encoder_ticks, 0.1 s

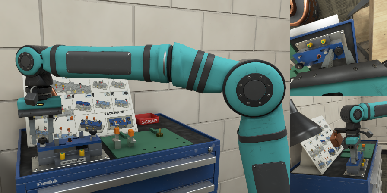R joints -39 8 81 0 90 52, 591 430 74, 0 0 -100, 22 98 0, 33. Camera -133 594 323, 79 -58 -18, -59 -81 1
1605,2144,2973,2051,3075,2637,33

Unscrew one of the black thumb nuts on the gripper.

1603,2144,2973,2048,3074,2997,33
